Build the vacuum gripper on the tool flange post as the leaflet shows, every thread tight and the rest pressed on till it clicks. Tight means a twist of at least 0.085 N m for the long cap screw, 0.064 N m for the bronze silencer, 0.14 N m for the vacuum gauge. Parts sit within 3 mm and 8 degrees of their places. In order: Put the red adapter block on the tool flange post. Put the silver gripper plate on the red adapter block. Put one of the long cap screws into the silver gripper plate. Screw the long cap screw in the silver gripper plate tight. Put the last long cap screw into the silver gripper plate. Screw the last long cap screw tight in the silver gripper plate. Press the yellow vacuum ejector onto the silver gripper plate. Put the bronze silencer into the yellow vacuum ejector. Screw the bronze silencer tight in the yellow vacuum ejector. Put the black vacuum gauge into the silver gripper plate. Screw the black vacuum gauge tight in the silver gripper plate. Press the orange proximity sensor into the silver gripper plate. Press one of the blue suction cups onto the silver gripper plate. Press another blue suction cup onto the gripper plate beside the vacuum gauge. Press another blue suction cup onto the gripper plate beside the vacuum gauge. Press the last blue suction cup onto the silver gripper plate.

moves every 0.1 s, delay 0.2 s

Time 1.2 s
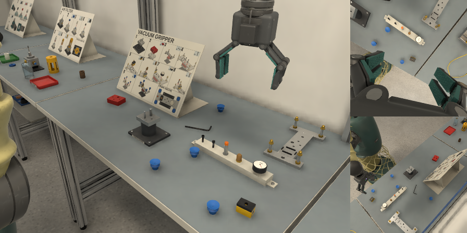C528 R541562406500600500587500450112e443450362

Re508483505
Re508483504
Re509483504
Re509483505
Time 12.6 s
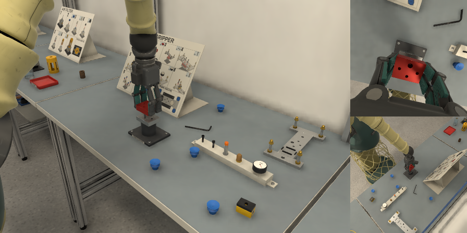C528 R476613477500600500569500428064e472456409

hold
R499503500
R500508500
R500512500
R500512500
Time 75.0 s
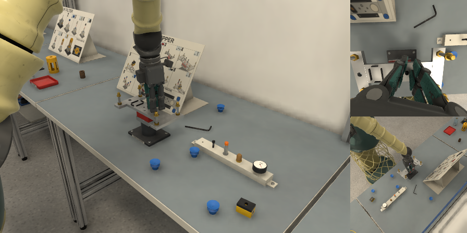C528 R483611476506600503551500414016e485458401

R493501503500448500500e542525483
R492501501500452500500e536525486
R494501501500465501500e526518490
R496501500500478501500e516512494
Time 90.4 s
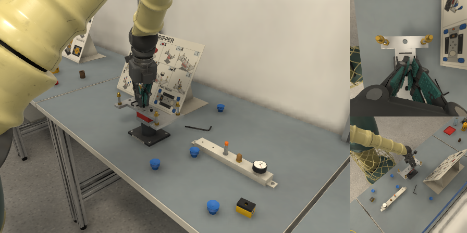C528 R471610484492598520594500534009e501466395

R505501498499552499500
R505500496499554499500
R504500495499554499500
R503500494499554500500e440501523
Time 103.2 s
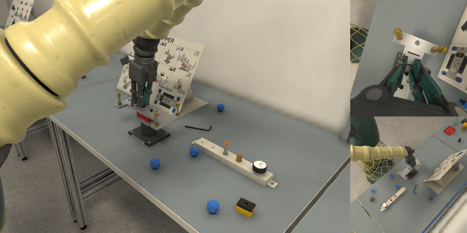C528 R470610483484598513562500579016e527490385

R498500494500453501500e509524504
R500500495500452500500e506520507
R501501494500450500500e503518509
R502500495500448500500e500514511
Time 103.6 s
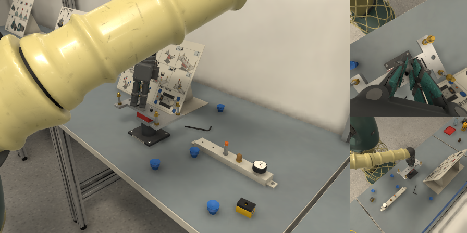C528 R469610480479598499495500600016e533502386

R503500495500447500500e498512512
R504501496500447500500e497509512
R505501497500447500500e497507511
R506500498500448500500e497506510
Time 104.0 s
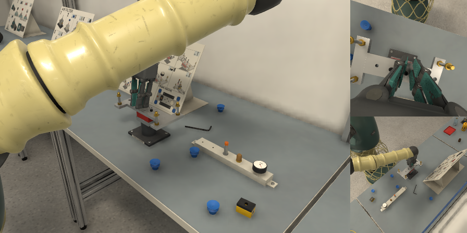C528 R470610478486598485425500566016e534509390

R506501499500453499500e497504508
R504501500500466499500e498502505
R502500500500480500500
R501500500500491500500
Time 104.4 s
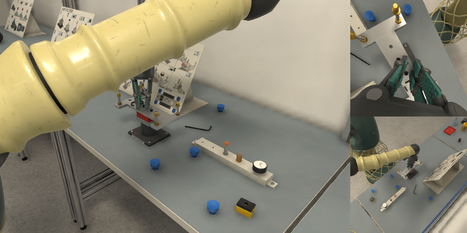C528 R473610477501598479400500495016e533512394

hold
hold
hold
hold
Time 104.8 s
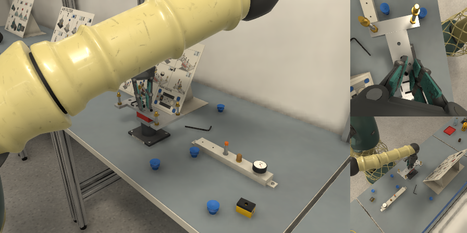C528 R473611477505598480403500476016e533512394

R499499500500501500484
R499499500500502500500
R499500500500508500500
R497500500500517500500
R495500500500532500500e502500496
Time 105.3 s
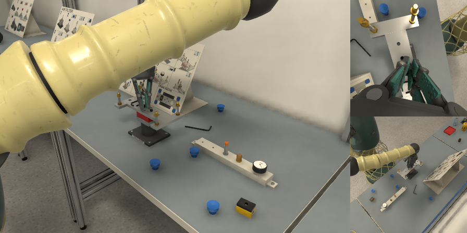C528 R473610477504598480402500479008e532512394

R493500501500546500500e503499494
R492500502500552500500e503496492
R493500503500553500500e503494490
R493500505500553500500e503492489
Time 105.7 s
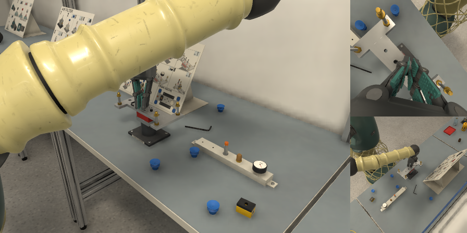C528 R471610477493598480406500534008e533511393

R494500505500553500500e502489488
R496500506500551500500e500487489
R497500506500549500500e498484491
R498500507500548500500e496482493
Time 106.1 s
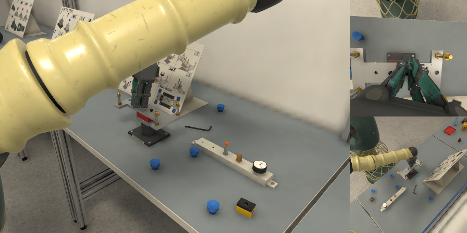C528 R469610479481598492461500592008e534507388

R500500507500547500500
R501500506500546500500
R502500506500545500500e484471501
R502500505500544500500e481470504
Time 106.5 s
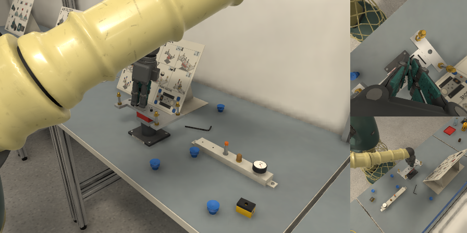C528 R469610482480598507533500594008e532499385

R503500505500543500500e475467509
R503501504500543500500e469464513
R503501503499543499500e463462516
R504501502499543500500
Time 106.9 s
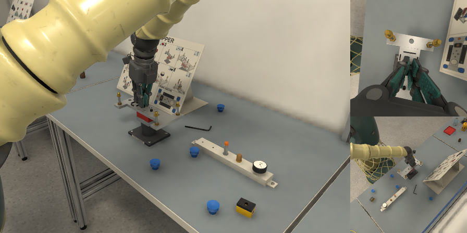C528 R471610484488598518585500553008e524485386

R504501501500543500500
R504501500500544499500e446465524
R504501499499546499500e444470525
R505501498499548500500e441474526
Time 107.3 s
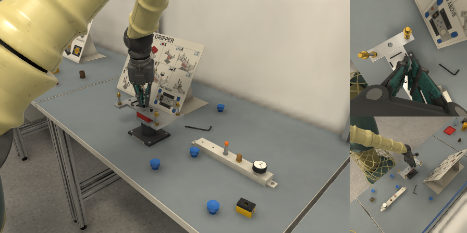C528 R473610484502598522599501489008e505469394

R505501497499552500500e439479526
R504501495500555500500e441485526
R503501494500556499500e446490524
R502501494499556499500e453495523
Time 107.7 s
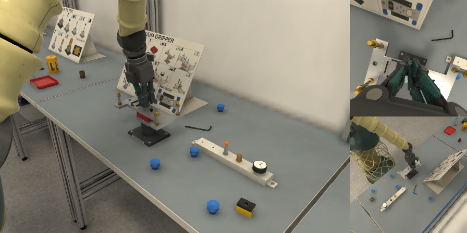C528 R476611483515598513564500423008e481458404

R500501493499556499500e460500520
R499501493500556499500e466502518
R497502494500556499500e471504516
R496502494500555499500e475505515
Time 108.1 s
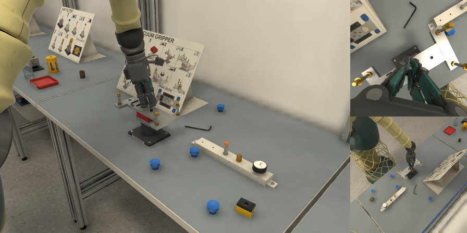C528 R476611480520598496483500402008e462455413

R495502495500554499500e478505513
R494502496500551499500e483505511
R495501498499538499500
R496501499499524499500
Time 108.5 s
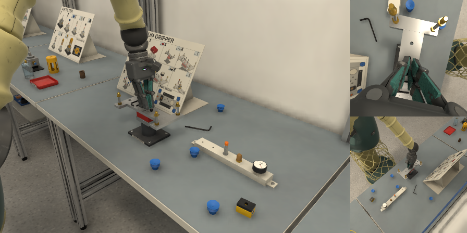C528 R475611477510598483415500447008e452456419

R498501500500512500500
R499501500500503500500
hold
hold
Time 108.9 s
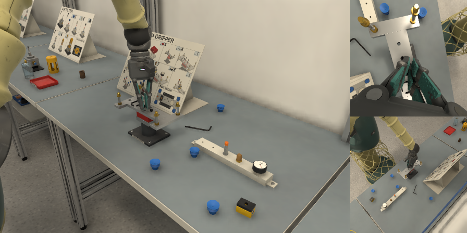C528 R474611477505598480403500477008e448457421

R500501500500499500514
R500501500500498500508
R501501500499491500500
R501500501499482500500
R503499502500468500500e510497494
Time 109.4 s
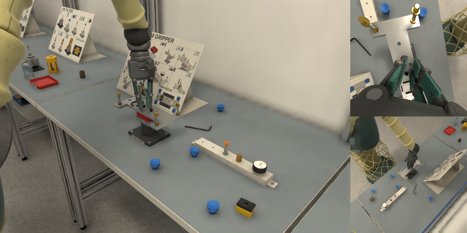C528 R474611477505598480403500476016e448457421

R504498503500454500500
R505498504500447500500e516494489
R504499505500445500500e521495487
R502500506500445500500e523496486
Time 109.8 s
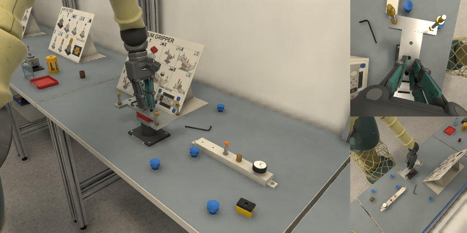C528 R475611478514598484425500434016e451456419

R501500507500444500500e526497485
R499499507500444500500e532499483
R497500507501445501500e539502481
R496500506500445501500e547507479
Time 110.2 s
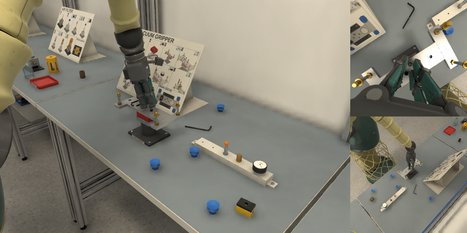C528 R476610481521598500502499400016e462455413

R495500505500445500500e555513477
R495501504500447500500e559519476
R495500503500450500500e560525475
R494500502500454501500e559530475
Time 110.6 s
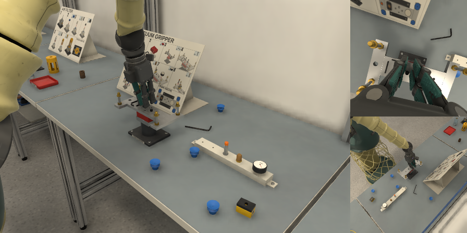C528 R475610483514598515577499436016e482458404

R494500501501456501500e555534476
R495500500501457500500e550536479
R495500499500457500500e545538481
R495500498500457501500e539539484
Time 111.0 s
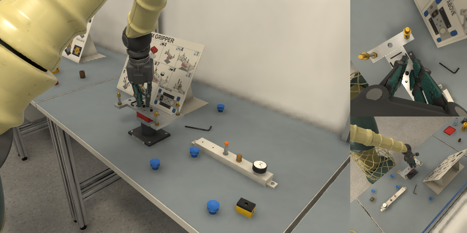C528 R472610484499598521600500504016e507470393

R495501497500457501500e533538487
R496500497500457500500e528536491
R496500496500457500500e522534495
R496500495500456500500e517531498
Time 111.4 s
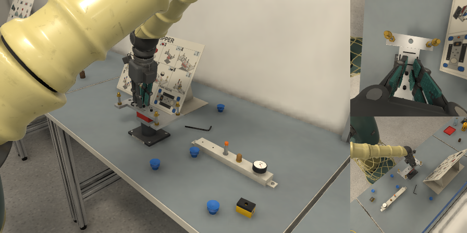C528 R470610483487598516577500564016e525487386

R497500495500454500500e513528501
R499500494500453500500e509524504
R500501494500452500500e506521506
R501501495500451500500e503519509
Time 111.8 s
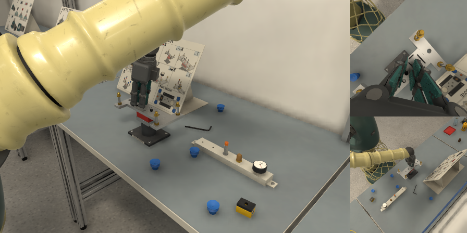C528 R469610481480598504518500598016e533500385

R502500495500449500500e501516511
R503500495500447500500e499512512
R504501495499446500500e497510513
R505501496499447500500e496507512
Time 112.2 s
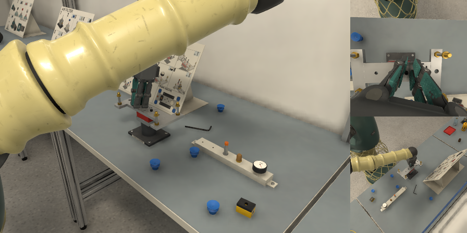C528 R470610479483598489446500584016e535509388

R505501498500448500500e496504510
R505501499500450500500e497504508
R504501500500462500500e498503506
R503500500500476500500e499501503
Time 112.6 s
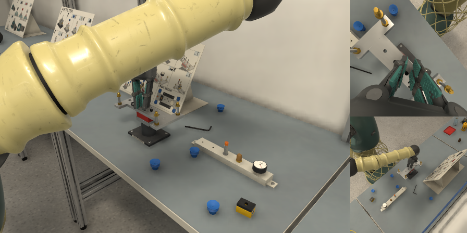C528 R472611477496598480402500518016e533512393

R501500500500489499500
R500501500500497499500
hold
hold
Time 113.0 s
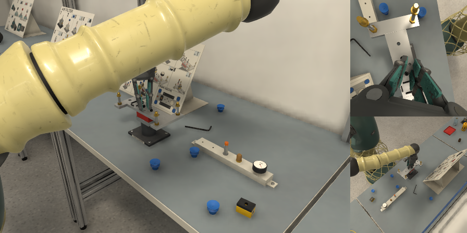C528 R474611477505598480403500477016e533513394

hold
R499500500500500500484
R499500500500502500500
R499499500500509500500
R497499499500517500500
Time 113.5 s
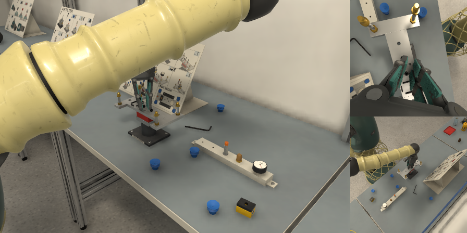C528 R473611477505598480403500476014e533513394

R495499500500532500500e502500496
R494499500500545500500e504501493
R494499502500551500500e504496490
R494500503500553500500e503492489
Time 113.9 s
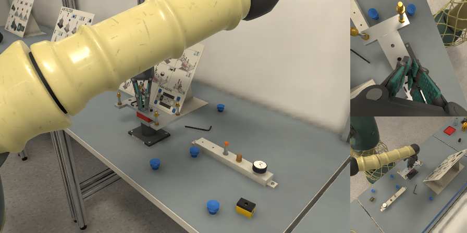C528 R473611477499598479400500506008e533512394

R495500504500554500500e503492488
R496500505500553500500e502490488
R497500505500551499500e500486489
R498500506500550499500e498484491
